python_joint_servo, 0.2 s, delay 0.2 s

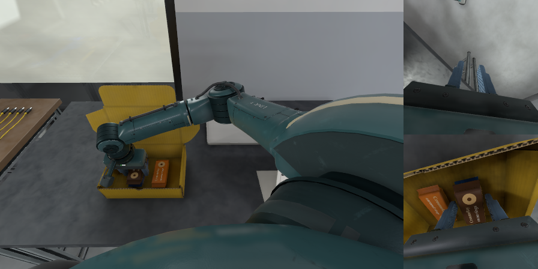R joints 69 23 -92 85 63 -81 105, 494 -98 40, 12 -10 -99, 64 77 0, 60. L joints 103 73 -110 125 89 -82 51, 360 301 185, 0 0 -100, 0 100 0, 30. Torso joints 442. Base. Head -40 46. Camera 91 -52 571, 53 -45 -72, -65 -76 0
right.servo_j([1.207, 0.401, -1.608, 1.479, 1.091, -1.409, 1.840])
right.gripper.move(0.060)
left.servo_j([1.799, 1.271, -1.915, 2.173, 1.556, -1.429, 0.890])
left.gripper.move(0.030)
torso.move(0.442)
base.move(0.000, 0.000, 0.000)
head.move(-0.701, 0.799)

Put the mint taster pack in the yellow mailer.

right.servo_j([1.306, 0.446, -1.560, 1.591, 1.173, -1.517, 1.852])
left.servo_j([1.802, 1.271, -1.914, 2.174, 1.558, -1.431, 0.890])
torso.move(0.441)
head.move(-0.700, 0.799)
